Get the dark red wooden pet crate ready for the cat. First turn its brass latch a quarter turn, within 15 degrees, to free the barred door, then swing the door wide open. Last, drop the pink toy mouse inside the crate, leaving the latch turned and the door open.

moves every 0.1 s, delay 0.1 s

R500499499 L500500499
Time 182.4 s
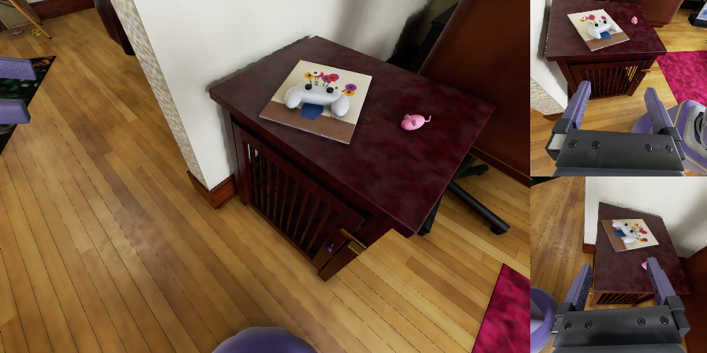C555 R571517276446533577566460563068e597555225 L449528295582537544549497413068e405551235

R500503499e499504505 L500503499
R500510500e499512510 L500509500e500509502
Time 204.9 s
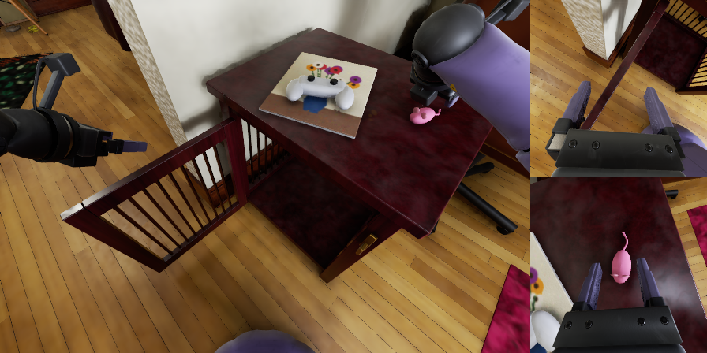C555 R583563340562569538553499415053e577539272 L438573322523573564594500465068e403535240

R506526501501510499500e488501508
R509524502
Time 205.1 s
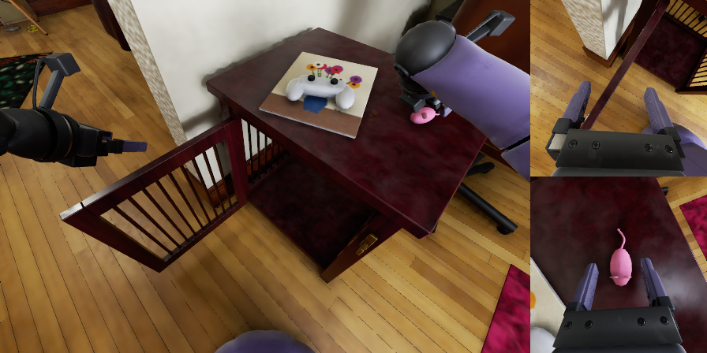C555 R584569341565568534546500411054e576540273 L438573322523573564594500465068e403535240

R508518502500500500500
R505510501
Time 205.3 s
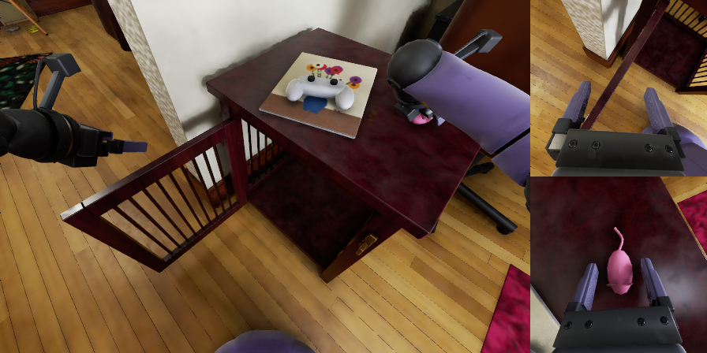C555 R586574342566568533546499411054e575541273 L438573322523573564594500465068e403535240

hold
hold
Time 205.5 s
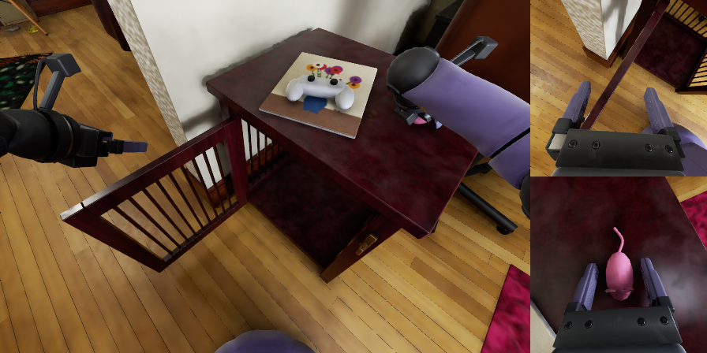C555 R586575342566568533546499411054e575541273 L438573322523573564594500465068e403535240

R500499498500500500497
R500499498500500500497
hold
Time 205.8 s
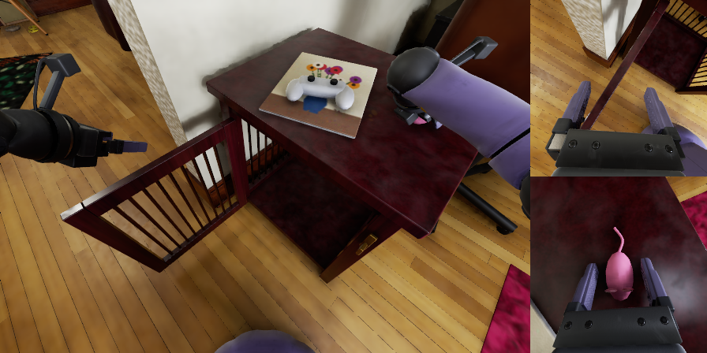C555 R586575342566568533546499411051e575541273 L438573322523573564594500465068e403535240

R500500498500500500497
hold
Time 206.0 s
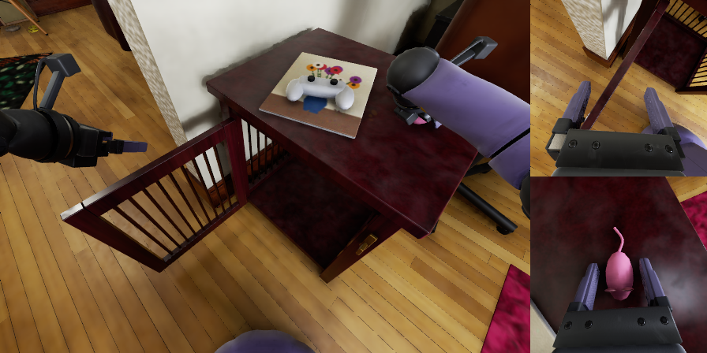C555 R586575342566568533546499411048e575541273 L438573322523573564594500465068e403535240

R500499499500500500497
hold
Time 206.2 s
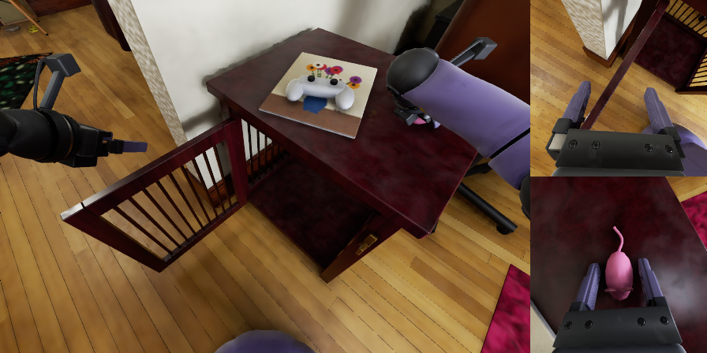C555 R586575342566568533546499411045e575541273 L438573322523573564594500465068e403535240

R500499498501500500497
hold
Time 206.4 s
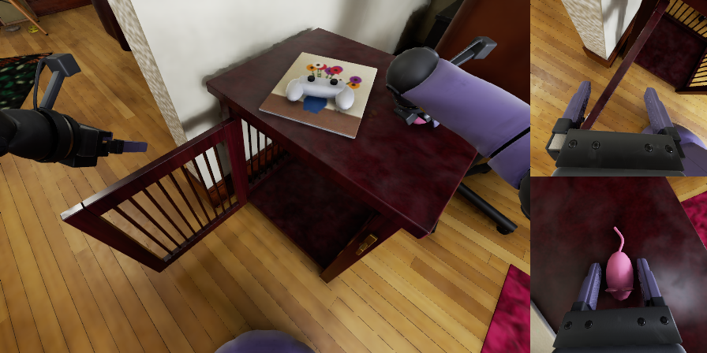C555 R586575342566568533546499411042e575542273 L438573322523573564594500465068e403535240

R501499498500500500497
hold
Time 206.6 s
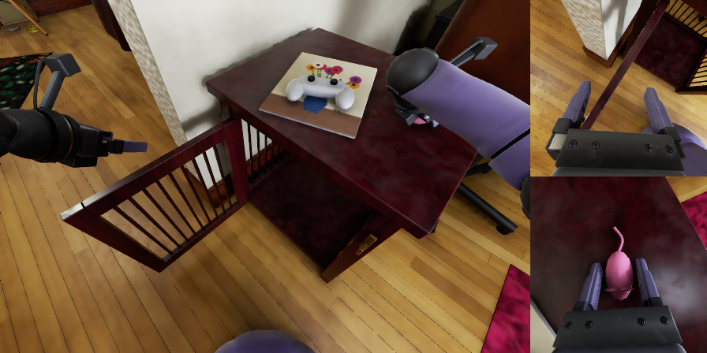C555 R586575342566567534546500411039e575542273 L438573322523573564594500465068e403535240

R500499499500500501497
hold
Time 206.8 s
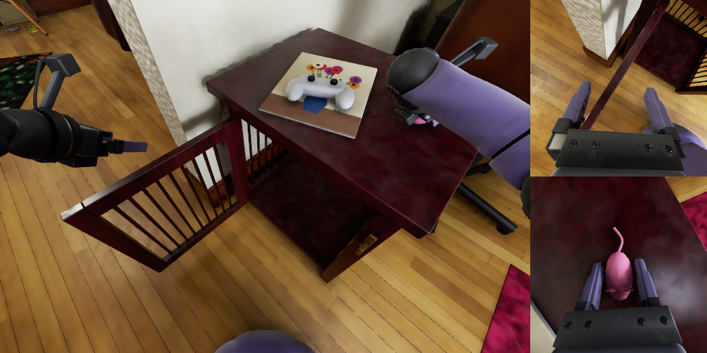C555 R586575342566567534546499411036e575541273 L438573322523573564594500465068e403535240

R500500498500500500497
hold
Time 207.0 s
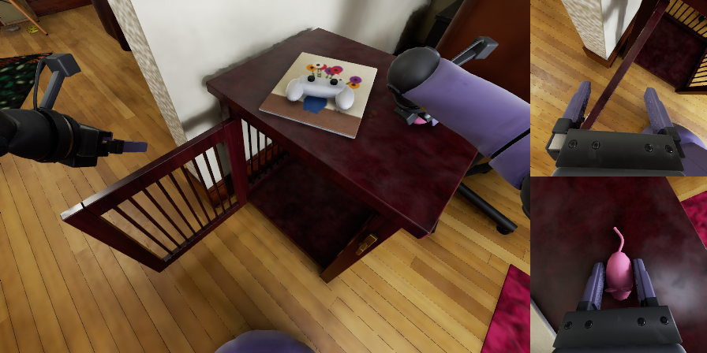C555 R586575342565568534546500411033e575542273 L438573322523573564594500465068e403535240

R500499498500500500497
hold
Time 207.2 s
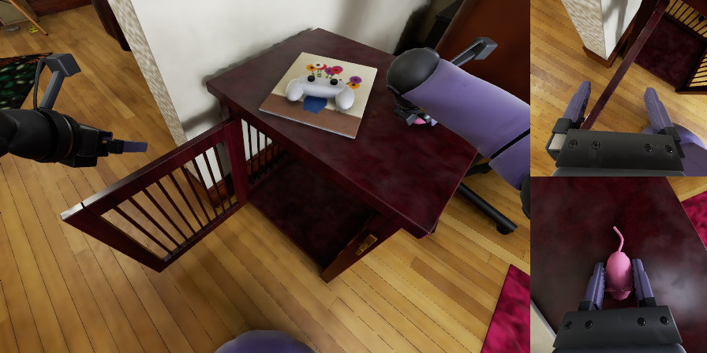C555 R586575342566568534546500411030e575542273 L438573322523573564594500465068e403535240

R501499499500500500497
hold
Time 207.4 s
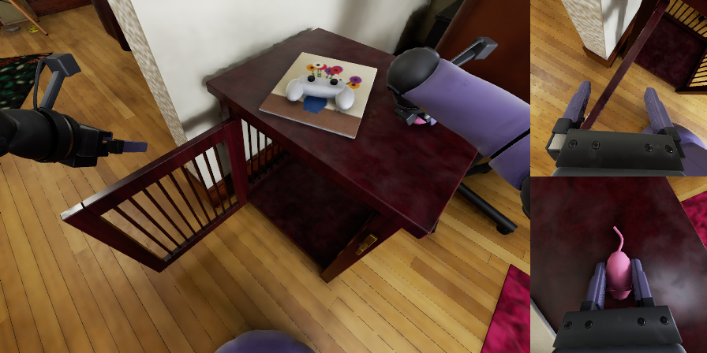C555 R586575342565568533546499411027e575541273 L438573322523573564594500465068e403535240

R500499498500500500497
hold
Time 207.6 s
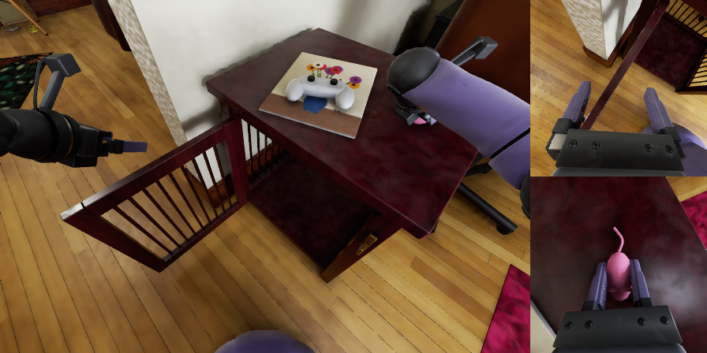C555 R586575342566568533546499411026e575541273 L438573322523573564594500465068e403535240

R500500498500500500497
hold
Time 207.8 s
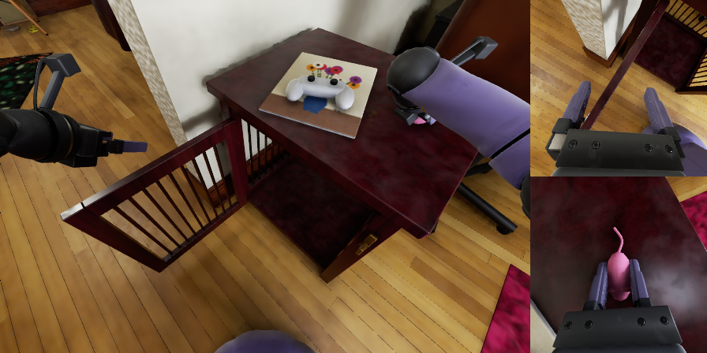C555 R586575342566568533546499411024e575541273 L438573322523573564594500465068e403535240

R500499499501500500497
R500499499501500500497
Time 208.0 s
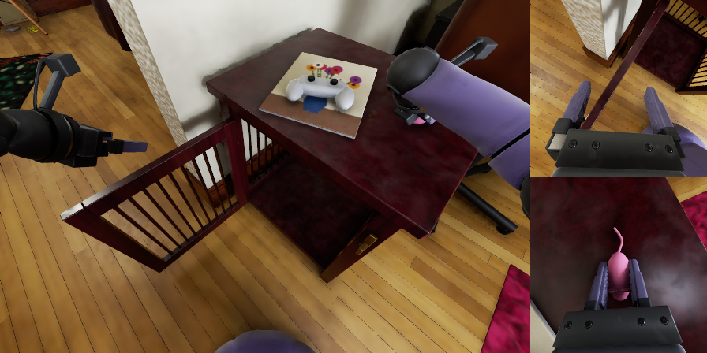C555 R586575342566567534546500411023e575542273 L438573322523573564594500465068e403535240

R501499498500500500497
R500499498500500500497
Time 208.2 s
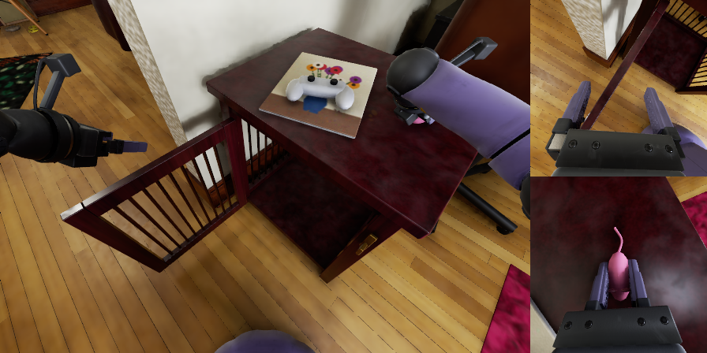C555 R586575342566567534546500411022e575542273 L438573322523573564594500465068e403535240

R500499499500500500497
R500499499500500500497
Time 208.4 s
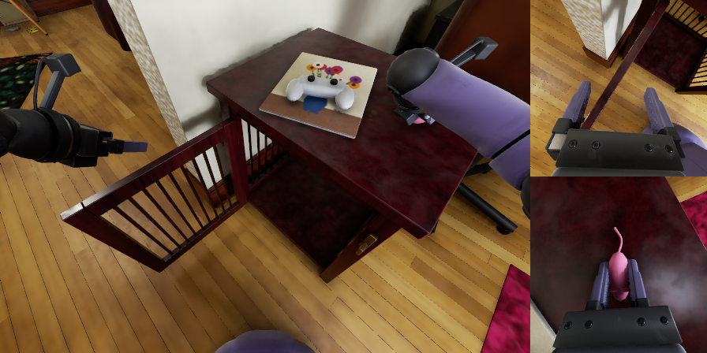C555 R586575342566567534546500411021e575542273 L438573322523573564594500465068e403535240

R500499498500500500497
R500498498500500500497
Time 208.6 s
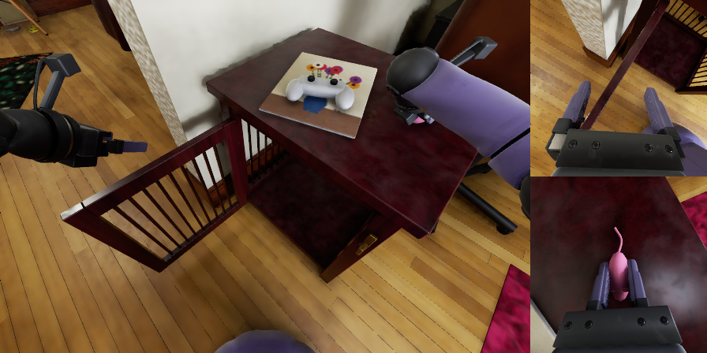C555 R586575342566567534546499411020e575541273 L438573322523573564594500465068e403535240

R501490498500500501497
R500480499500500501497
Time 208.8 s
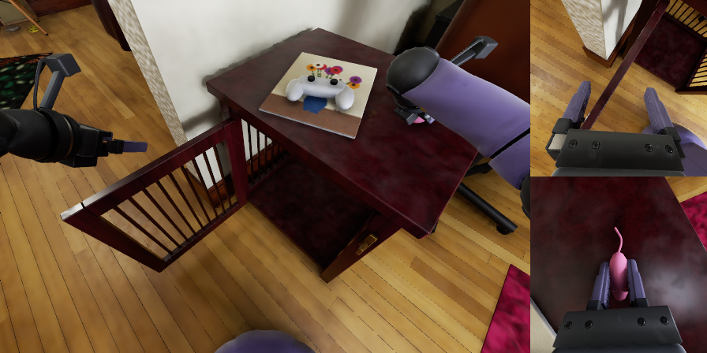C555 R586573342565568534546500411020e575541273 L438573322523573564594500465068e403535240

R500472499500500500497
R500470498500500500497
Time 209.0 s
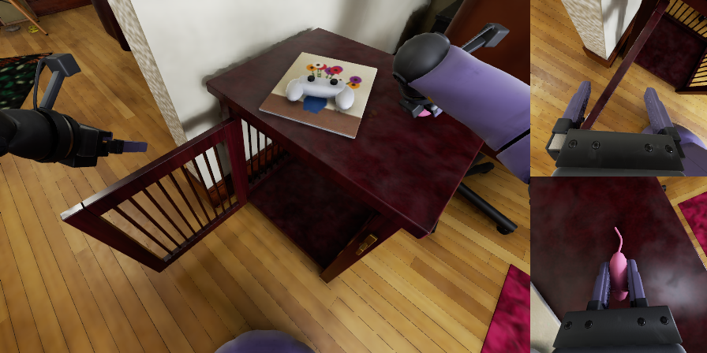C555 R586567342565568533546500411019e575538273 L438573322523573564594500465068e403535240

R500480498500500500497
R500493499500500500497e497495502
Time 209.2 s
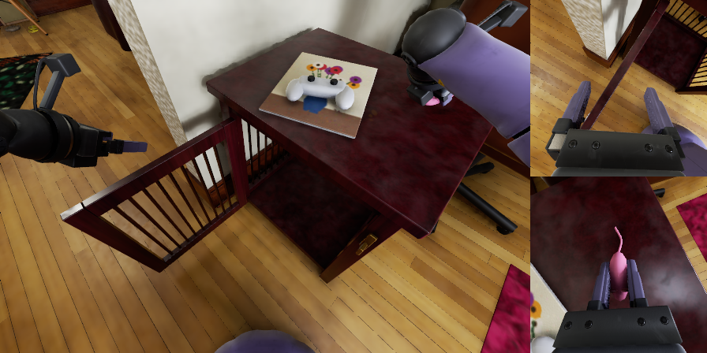C555 R586562342565568533546499411019e575536273 L438573322523573564594500465068e403535240

R501499499501500500497e498497502
R501500498501500500497
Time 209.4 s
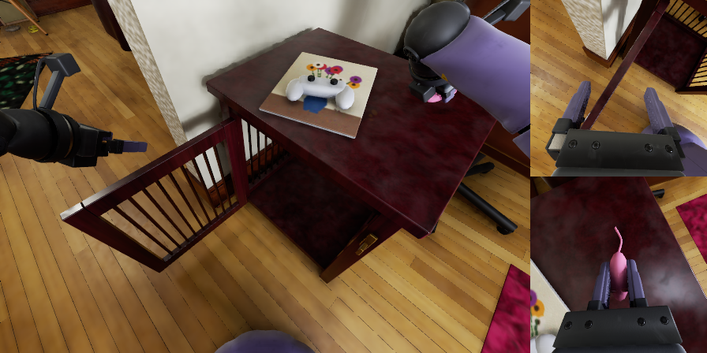C555 R586562342565568534546500411019e576535273 L438573322523573564594500465068e403535240

R500499498500500500497
R497499497500498500497
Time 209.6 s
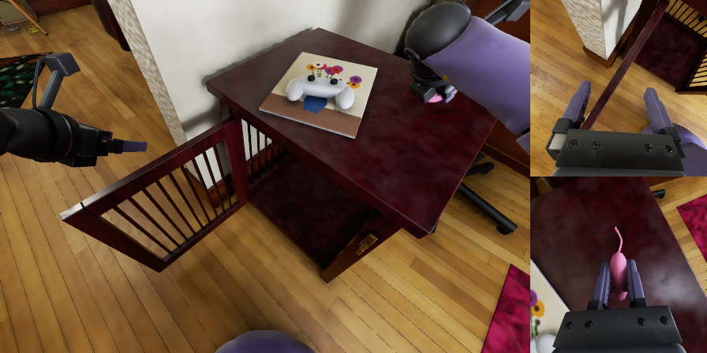C555 R586562342565568534546500411018e576535273 L438573322523573564594500465068e403535240

R481497488504491501497
R464495477508484503497
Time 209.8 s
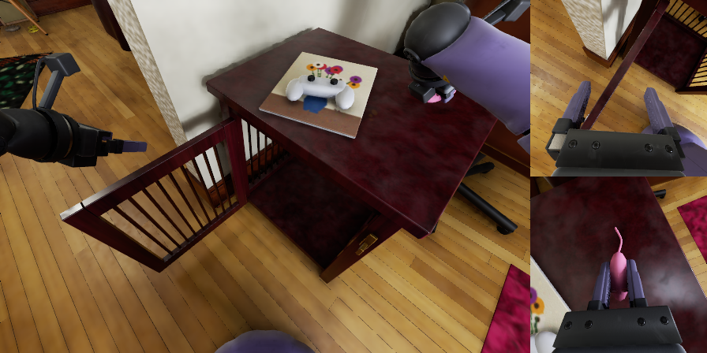C555 R582561340563567540552502414018e579535271 L438573322524573564594500465068e403535240

R457495470508481506497
R456496468506482508497
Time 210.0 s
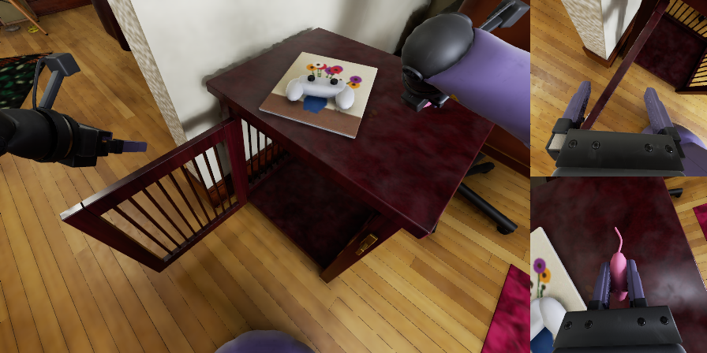C555 R573560334553566553563510423018e584537266 L438573322524573564594500465068e403535240

R456498467503484510497
R457500467501486510497
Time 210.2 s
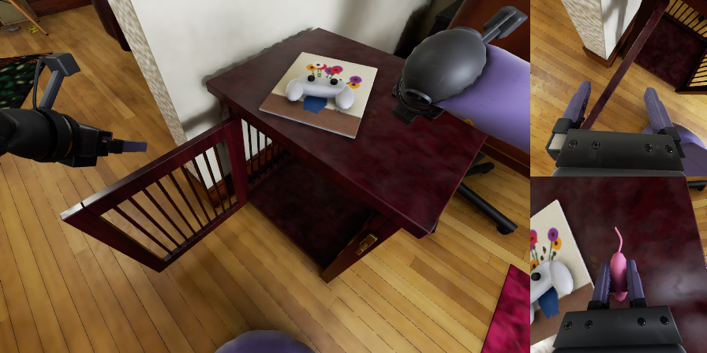C555 R563560327542568561571517432018e587537264 L438573322524573564594500465068e403535240

R457502467500488510497
R456504467499489511497
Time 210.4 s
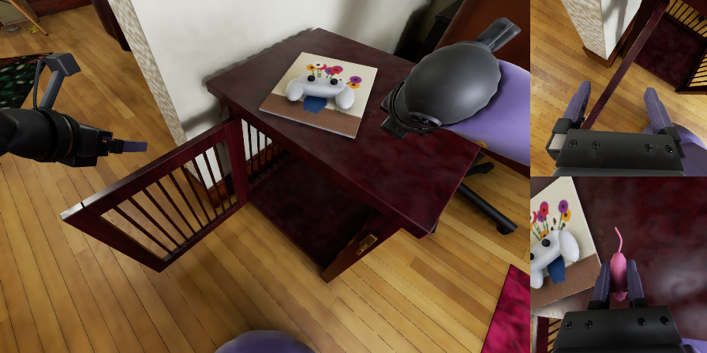C555 R553560319531570565576523439018e587538263 L438573322524573564594500465068e403535240

R455506468498491510497e492504509
R455509469497492508497e485501515
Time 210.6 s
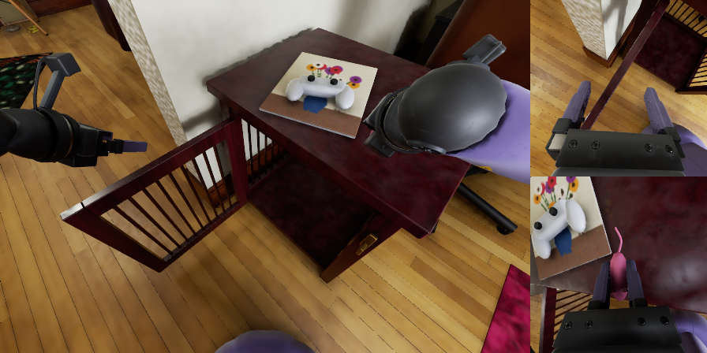C555 R543561313521572566578528445018e586539265 L438573322523573564594500465068e403535240

R454513471496491507497e481496518
R453516473494490506497e478492520
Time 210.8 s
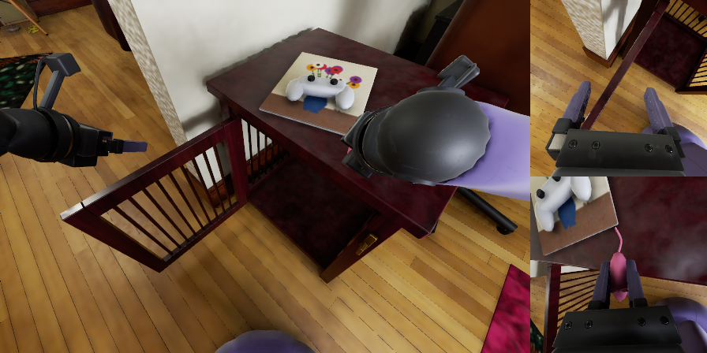C555 R533564306513575565580531449018e582538268 L438573322523573564594500465068e403535240

R453519477493490504497e472496522
R454523481493490503497e468506520
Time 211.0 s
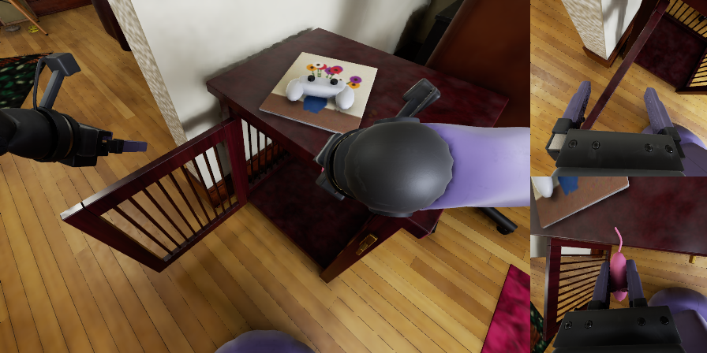C555 R523568301506578563583531454018e576537274 L438573322523573564594500465068e403535240

R457530487494491499497e464509519
R462536493495493495497e460509517
